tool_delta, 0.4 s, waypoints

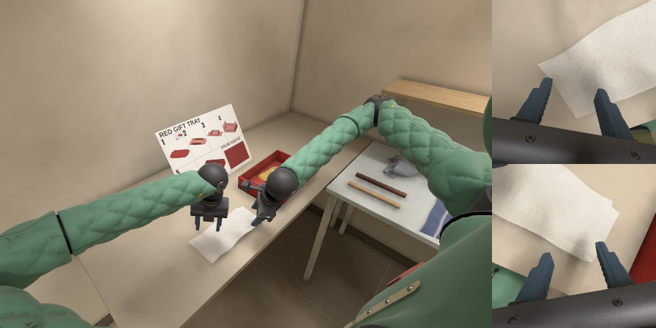R 51 621 573, -31 91 27, 4 -27 96, 54. L -104 623 520, -12 99 3, 99 12 4, 54. Base. Camera 701, 2 58 82, 100 -3 0

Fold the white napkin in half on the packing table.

R524478512498503548500 L537511510491491451500 B500500500
